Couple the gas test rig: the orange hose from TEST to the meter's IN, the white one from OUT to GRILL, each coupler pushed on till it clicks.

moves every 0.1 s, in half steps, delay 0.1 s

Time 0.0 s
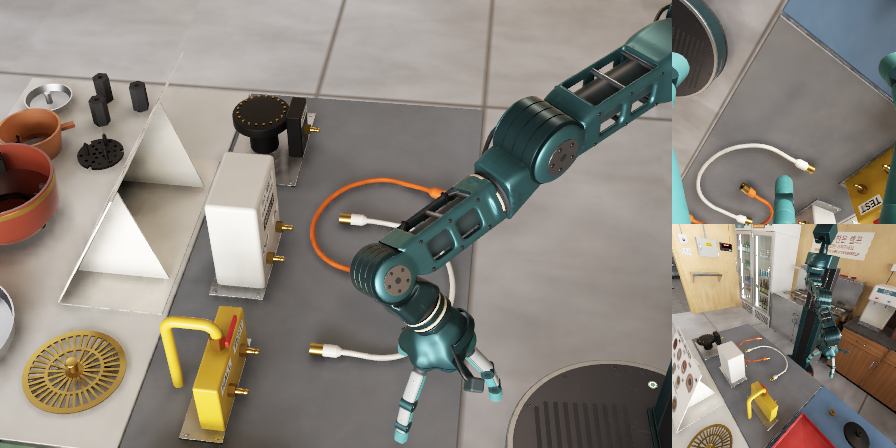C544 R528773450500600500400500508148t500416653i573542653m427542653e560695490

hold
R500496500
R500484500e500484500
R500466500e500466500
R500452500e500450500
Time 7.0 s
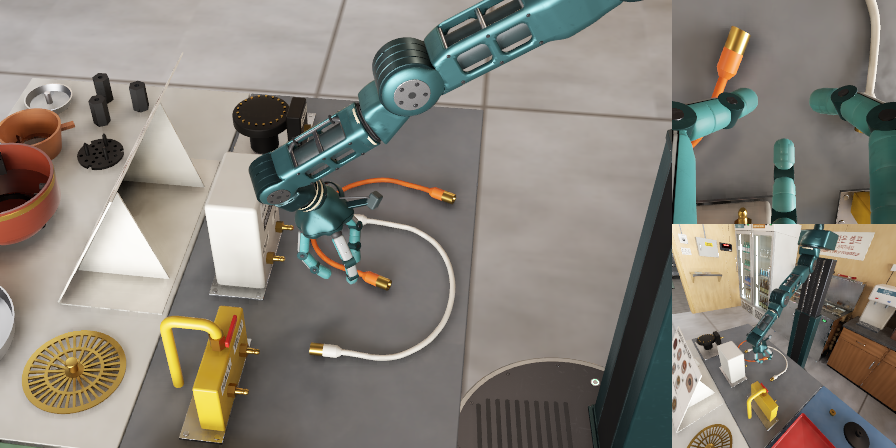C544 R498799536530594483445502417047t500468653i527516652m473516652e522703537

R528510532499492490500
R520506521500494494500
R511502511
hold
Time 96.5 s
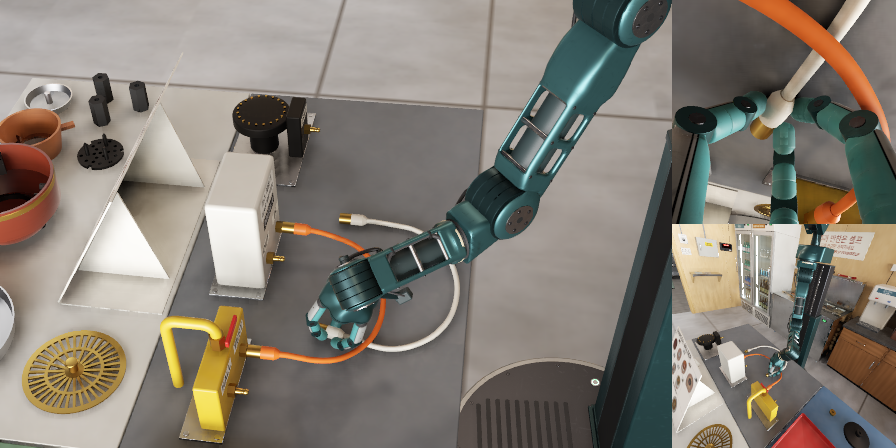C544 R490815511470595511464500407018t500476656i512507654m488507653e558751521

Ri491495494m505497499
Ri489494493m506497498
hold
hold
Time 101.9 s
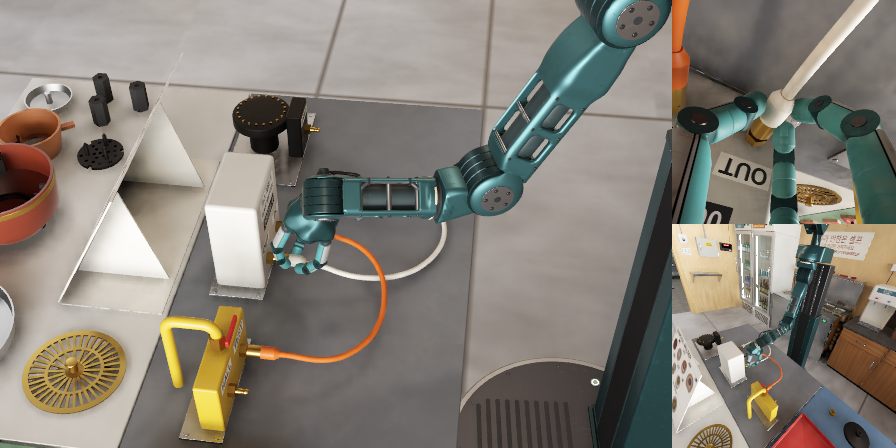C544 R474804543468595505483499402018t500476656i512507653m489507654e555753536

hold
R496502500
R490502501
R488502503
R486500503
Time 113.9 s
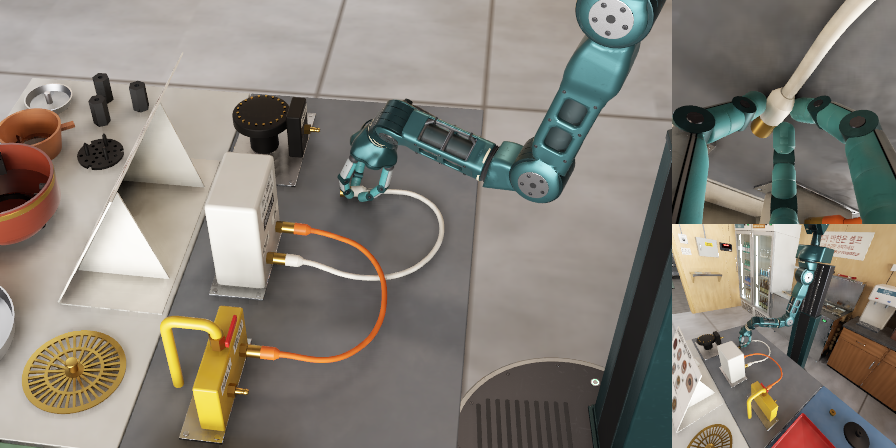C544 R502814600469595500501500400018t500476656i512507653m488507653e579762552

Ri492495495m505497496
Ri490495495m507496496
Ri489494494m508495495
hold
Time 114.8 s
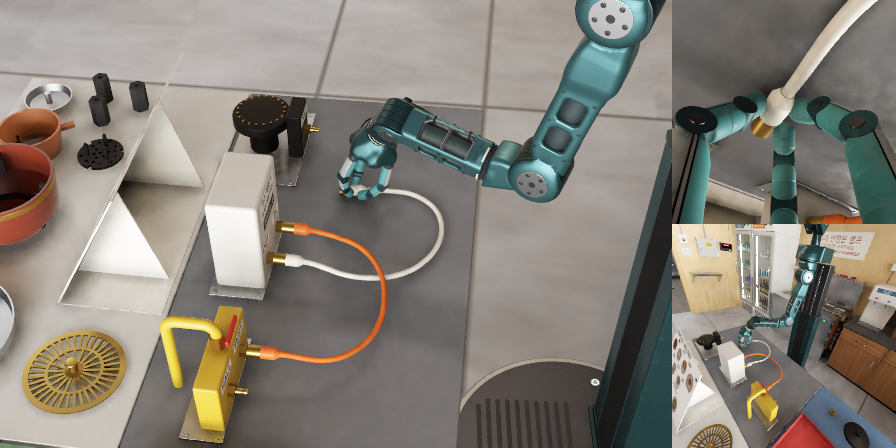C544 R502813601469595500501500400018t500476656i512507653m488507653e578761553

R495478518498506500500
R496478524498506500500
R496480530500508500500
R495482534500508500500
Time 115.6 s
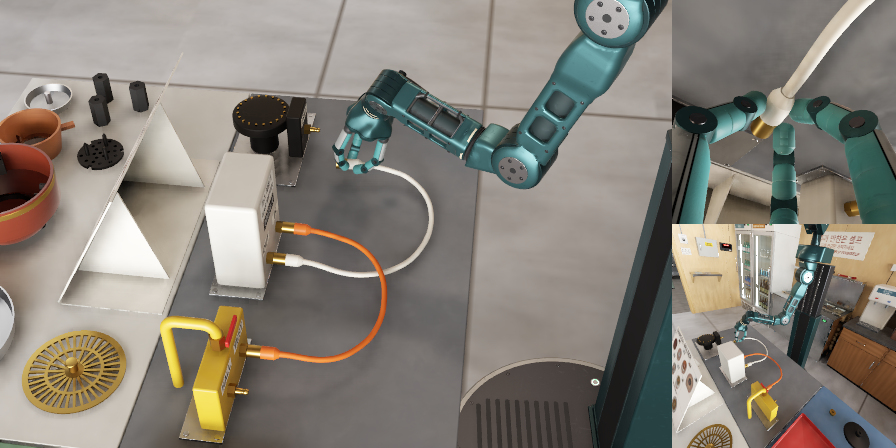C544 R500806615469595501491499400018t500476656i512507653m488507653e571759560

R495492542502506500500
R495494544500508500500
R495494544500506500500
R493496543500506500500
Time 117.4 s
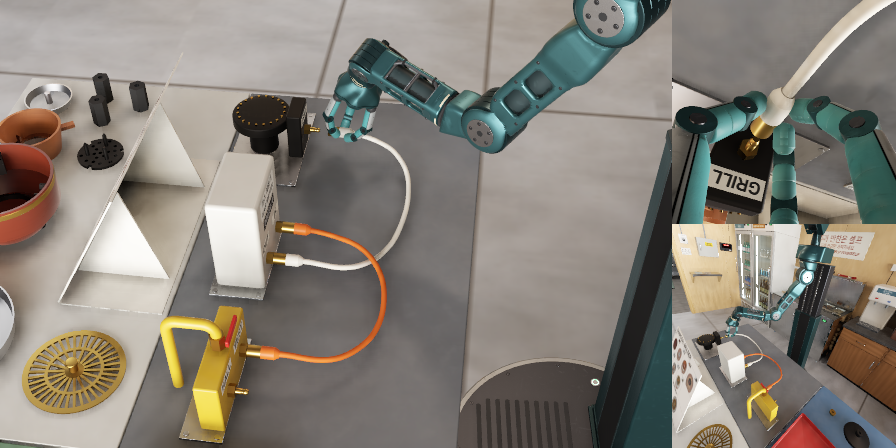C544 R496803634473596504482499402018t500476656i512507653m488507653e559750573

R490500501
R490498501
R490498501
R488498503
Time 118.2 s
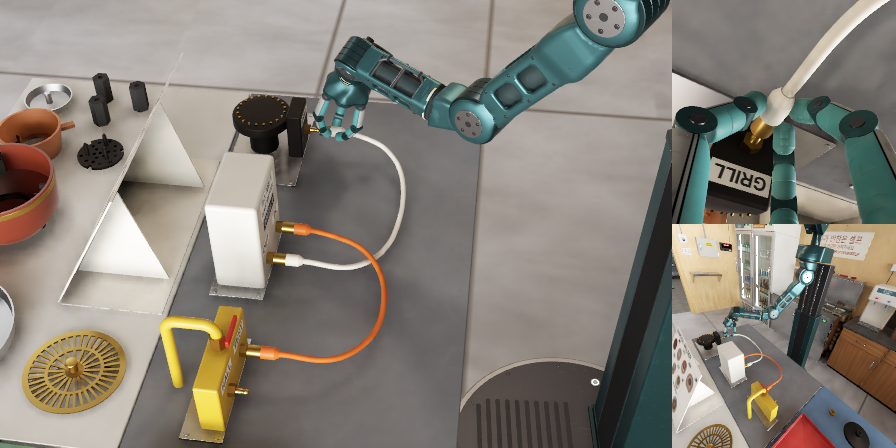C544 R491803635474596504482499402018t500476656i512507653m488507653e555747575

R490500501
R488500501
R488500503
R486500503
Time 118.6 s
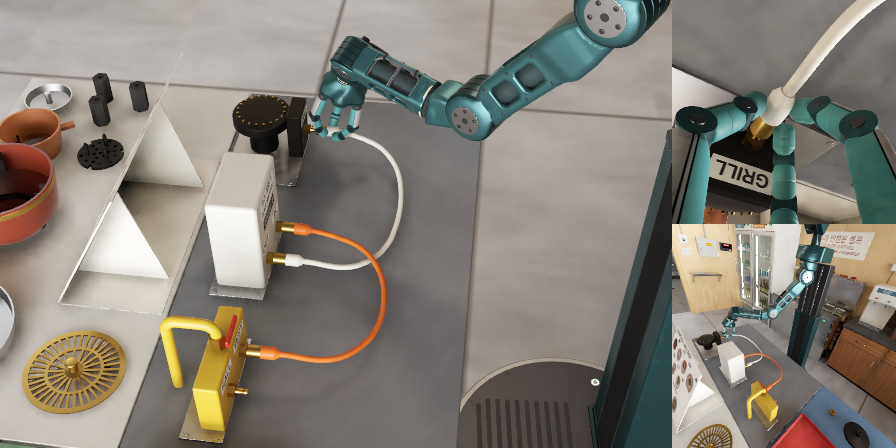C544 R490803634474597504482499402018t500476656i512507653m488507653e554746575

R486498503
hold
hold
hold
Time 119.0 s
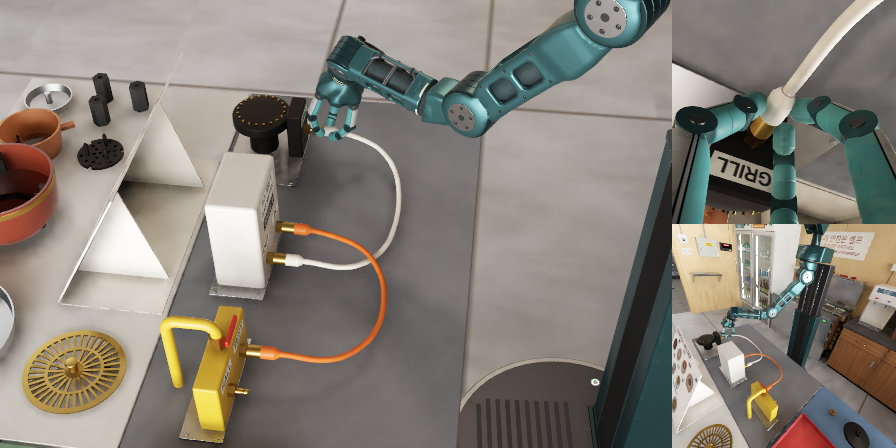C544 R488803635474597504482499402018t500476656i512507653m488507653e553745576

R492500503
R486500503
R482500503
R480500505
R478498506
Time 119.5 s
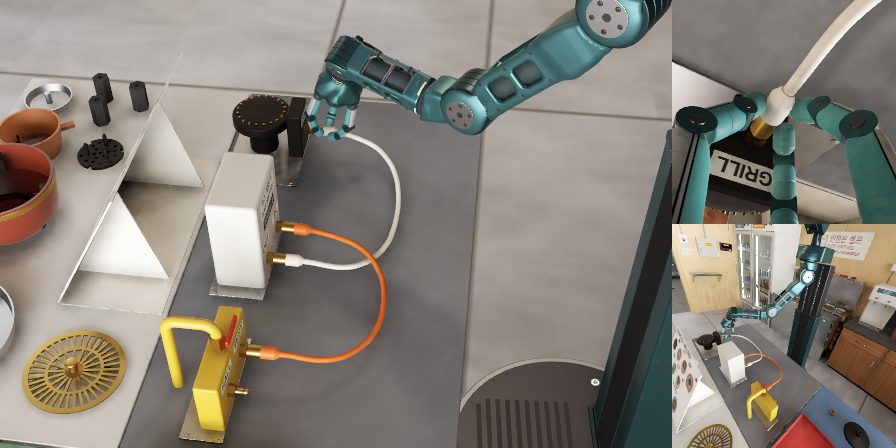C544 R488803635475597504482499402018t500476656i512507653m488507652e551744576

R476498506502498502500i498499499m502499500
R476500506i497498498m503498500
R480500505i495497498m504498500
R478500506i493496496m505497499
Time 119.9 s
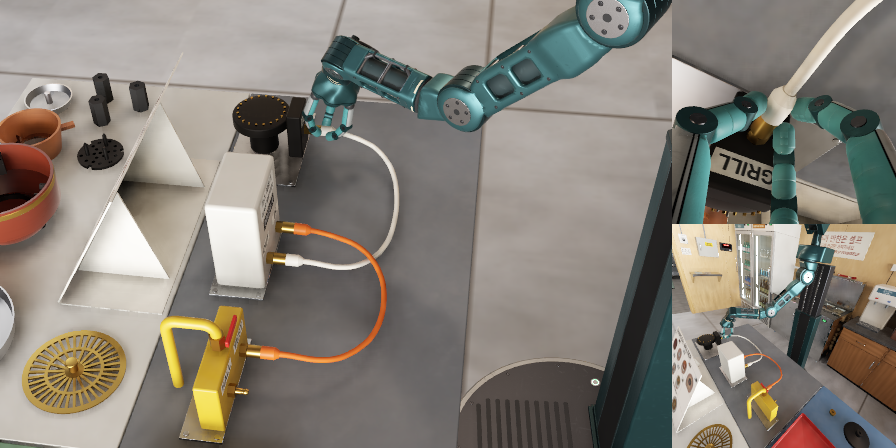C544 R487803635476597504483500402018t500476656i513508653m488507653e550743577

R476500506i490494495m506496498
R474500506i488493494m507496497
R474500506
R472500506
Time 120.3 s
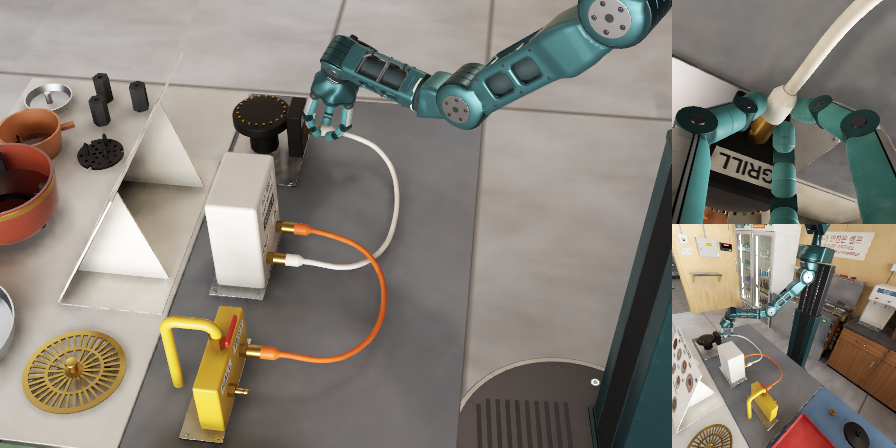C544 R486803635476597504483500402017t500476656i513507653m489506654e549742577

hold
R472500506
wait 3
R478500506
R482500505
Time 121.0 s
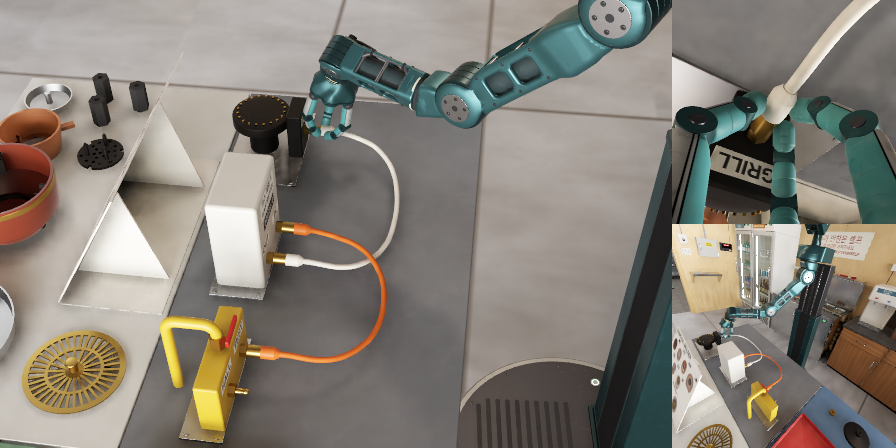C544 R486803635477597504482500402017t500476656i512507653m490506653e549742577

R488500505
R494502502
R498502502
R504502502
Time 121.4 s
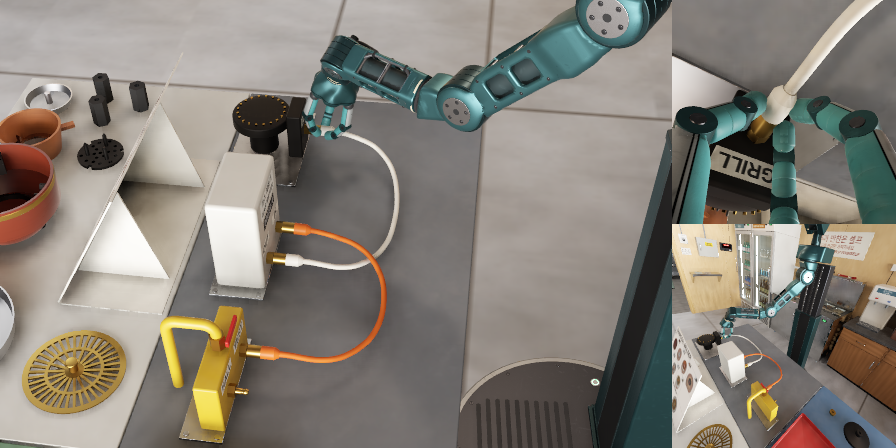C544 R486803635475597504483500402017t500476656i512507653m489506654e551743576

R506502500i498499499m500500498
R508502499i497498499m500500497
Rm500500497
Ri495497498m502499496
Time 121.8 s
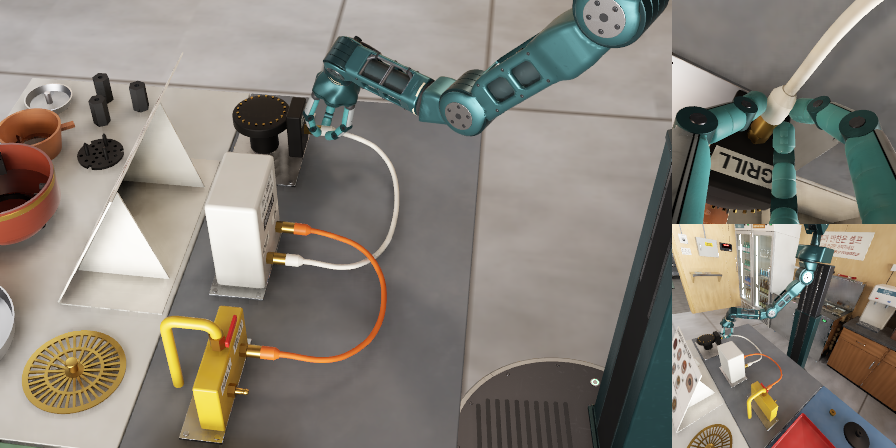C544 R487803635474596505483500401018t500476656i512507653m488507653e552745576

Ri494496497m504498496
Ri492496496m507496497
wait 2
Rt500488499i503502500m499501501
Rt500488497i505503500
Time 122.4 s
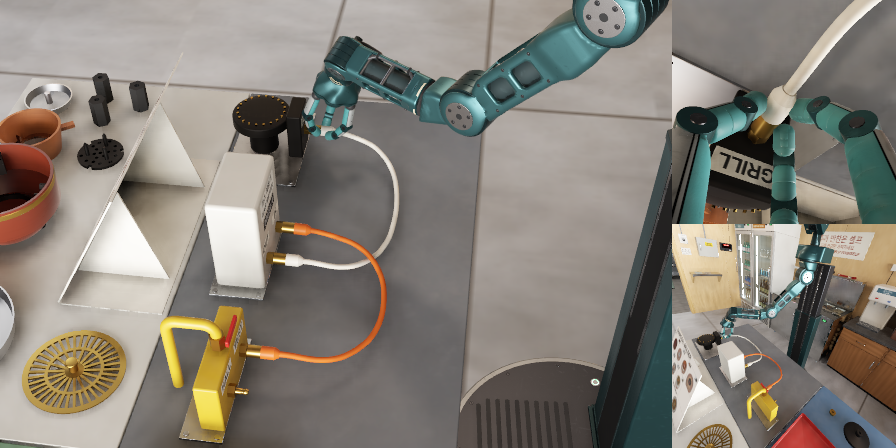C544 R487803635474596504483500401019t500475656i512507653m487507652e552745576

Rt500489496i506503500m497502501
Rt500484497i505503500m499501500
Rt500487500i502501500
Rt500491502i498499500
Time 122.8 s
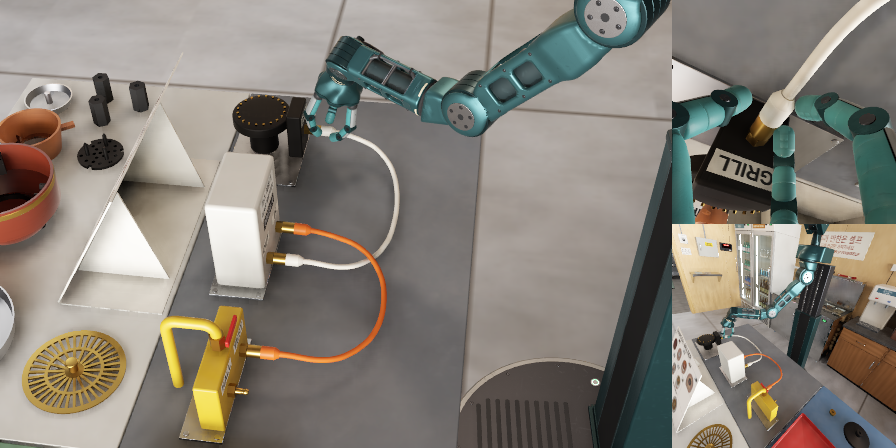C544 R488803635474597504483500401037t500457652i517510653m485509653e552745576

Ri496498500m502499499
Rt500501502m503499499
Rm503498498
Ri496498500
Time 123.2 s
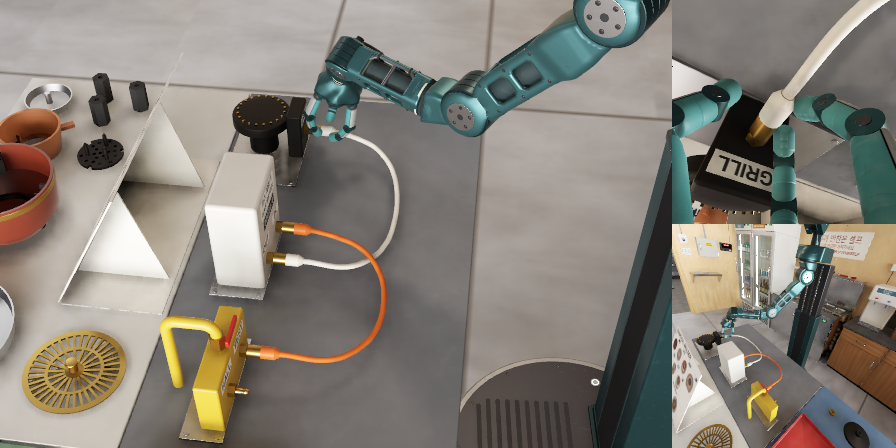C544 R488803635474597504483500401035t500455655i515509653m487508652e552745576

Ri495497499
Ri493496499
Ri493496498m501499500
R502494500m500500501
R504488498i494497497
R506480496i496498496m499501501
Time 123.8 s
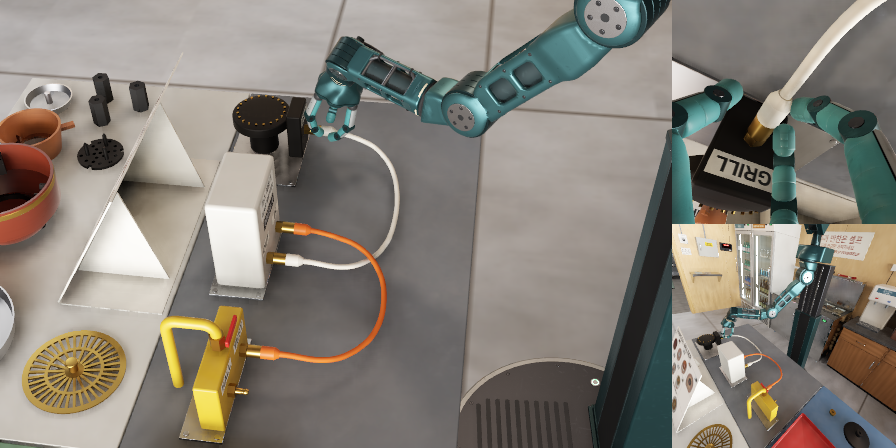C544 R488803634474597504483500401032t500455655i511507654m487507652e553745575

R500500500i500500497
Rt500501499i504502499
Rt500503499i506503502
Ri509505504
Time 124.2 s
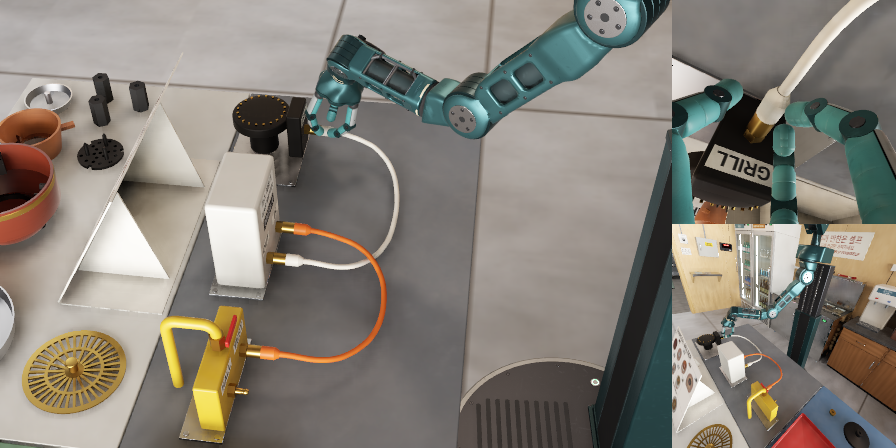C544 R488802634474597504483500401031t500456655i510506650m487508653e553745575

Rt500503499i504502503
Rt500510499i506503501m494503500
R504498500t500508498i513508499m484509500
R508496501500498498500t500501499i518510499m480511500
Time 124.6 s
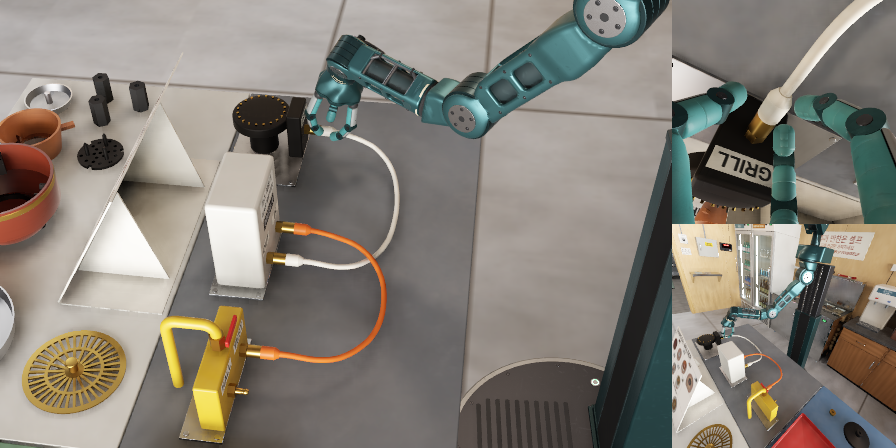C544 R488802635474597504483500401034t500463654i517510653m484509653e553746575

R516490503500496498500t500491499i520511499m479512500
R522486504500494498500t500485500i518511500m481511500
R530482504500494496500t500482500i517510500m483510500
R534478505500494496500t500482500i517510500m483510500
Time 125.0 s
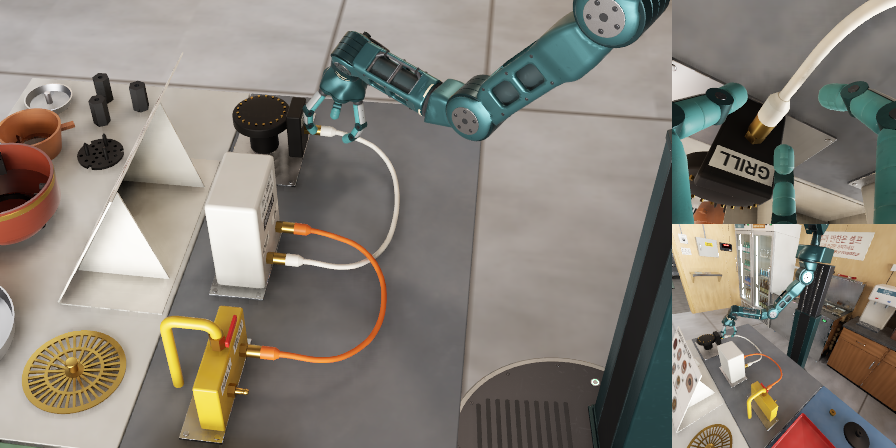C544 R492800635475597504486500401074t500454653i539522653m461523653e556747575

R536476505500492496500t500482500i517510500m483510500
R538476505500492494500t500482500i517510500m483510500
R539478507500492494500t500482499i516510499m484509499
R539476507500492494500t500481499i516509499m484509499
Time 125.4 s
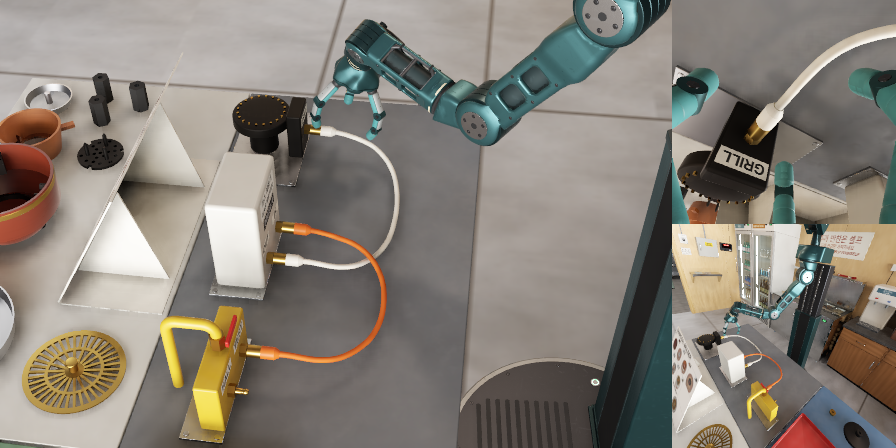C544 R500795636479598503491501400121t500431653i559534653m441534653e560750575

R536478505500492496500t500488500
R530480504498492496500
R522486504t500498500i502501500
R516490505500496498500
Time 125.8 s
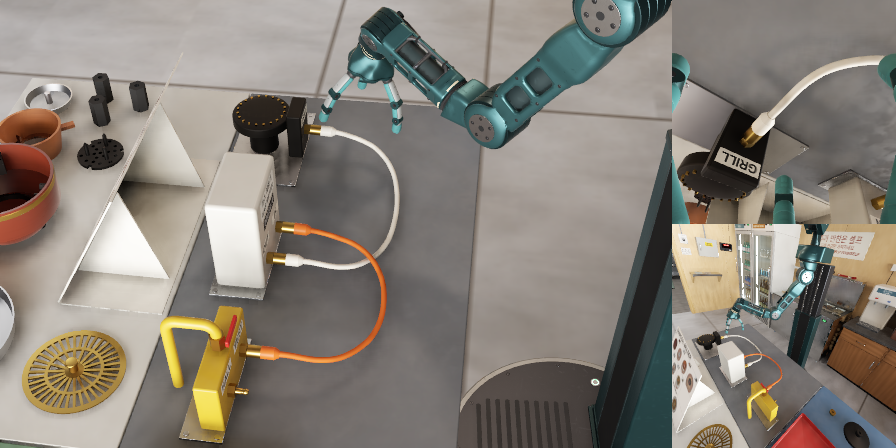C544 R507791637482598501497500400148t500416653i573542652m427542652e563751575

R510494501
hold
Rt500501500
hold
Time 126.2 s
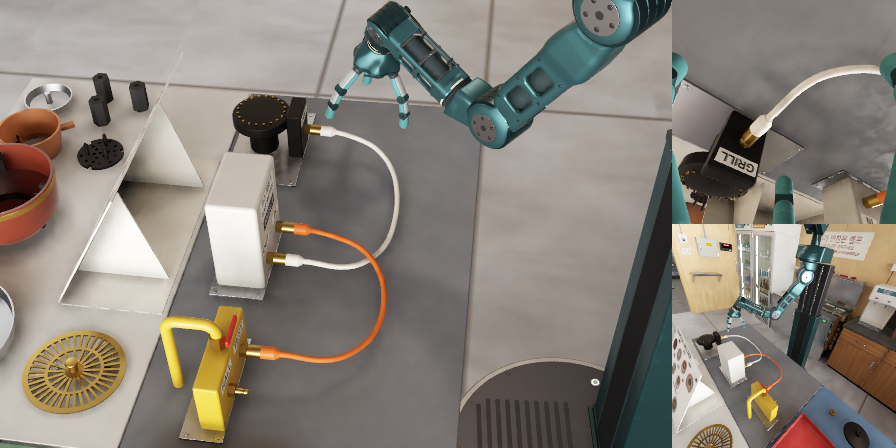C544 R508790638482598501498500400148t500416652i573542652m427542652e564751575

hold
R502496500
R506488500
R512476499
R516466499
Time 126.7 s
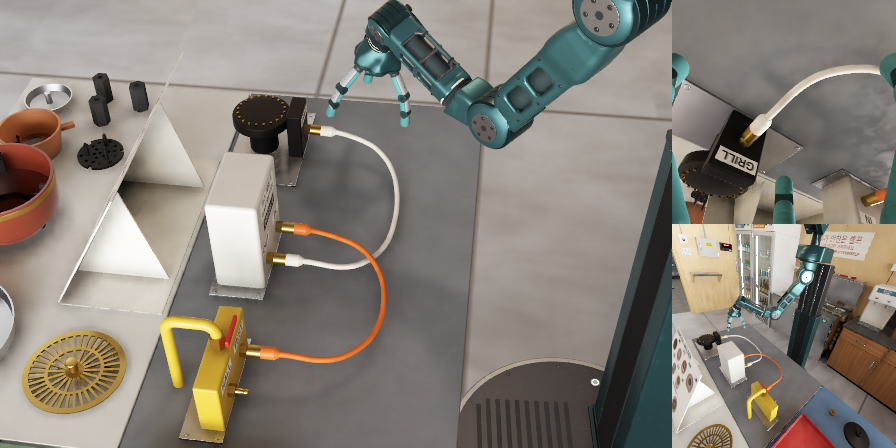C544 R510788637482598501498500400148t500416652i573542652m427542652e564751575

R520460499
R522458498
R520458499500500498500
R520458499
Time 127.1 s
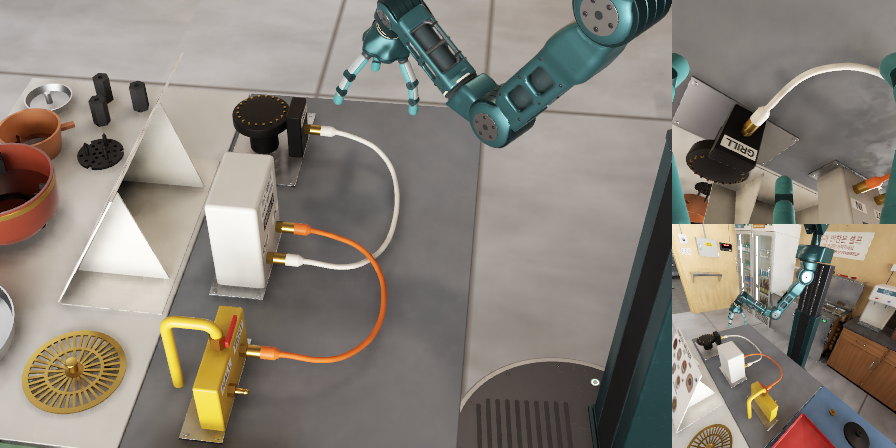C544 R514779637482598501498500400148t500416652i573542652m427542652e565751576

R516466501
R512474501
R508484499
hold
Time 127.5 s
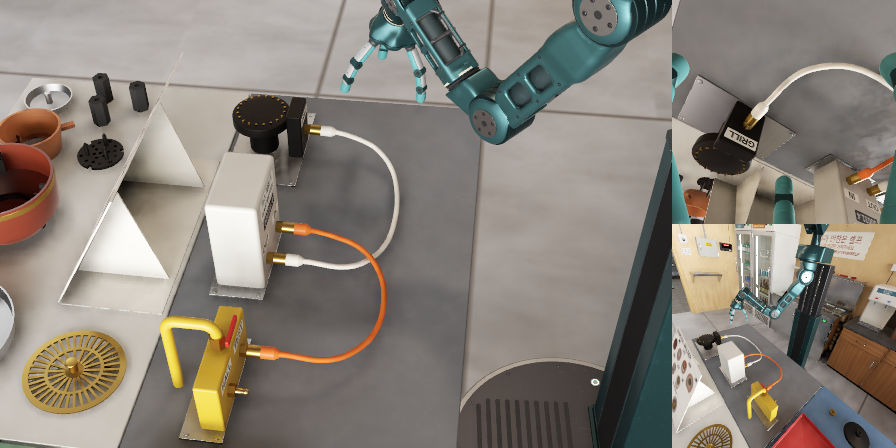C544 R517774637483598501498501400148t500416652i573542652m427542652e565750577

R500500500
hold
hold
hold
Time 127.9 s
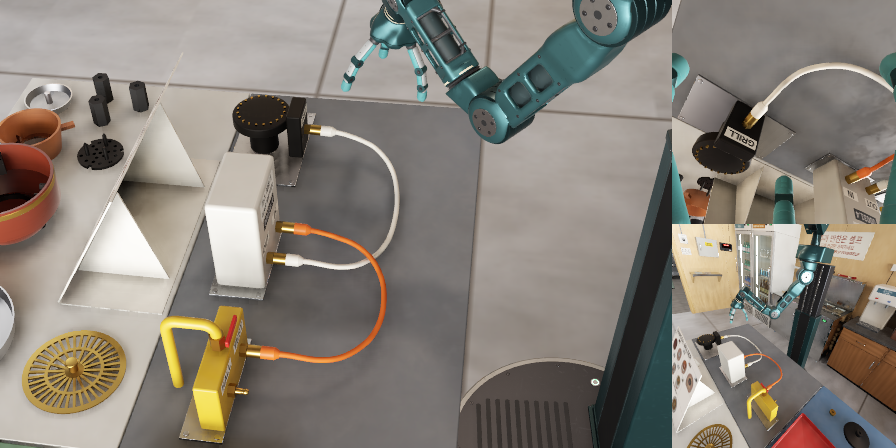C544 R517774637483599501498500400148t500416652i573542652m427542652e565750577

hold
hold
hold
hold
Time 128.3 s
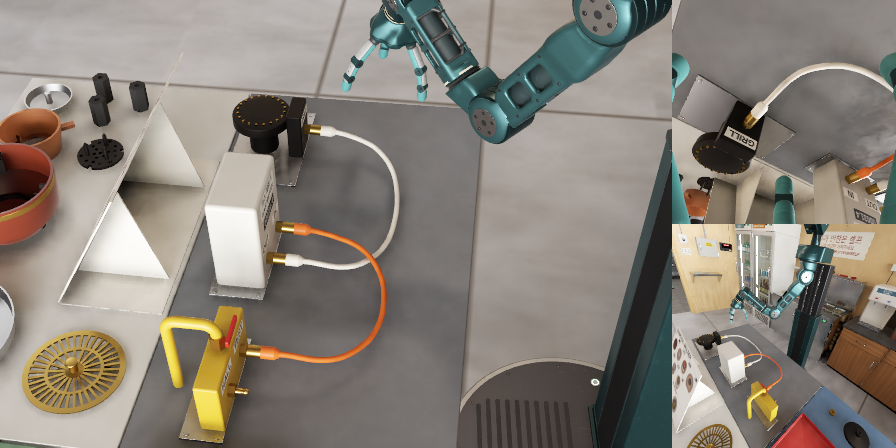C544 R517774637483599501498500400148t500416652i573542652m427542652e565750577

hold
hold
hold
hold
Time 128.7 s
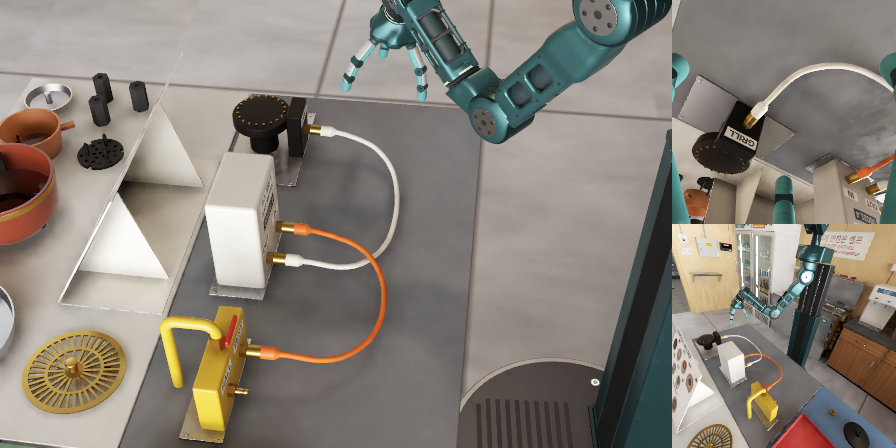C544 R517774637483599501498500400148t500416652i573542652m427542652e565750577

done
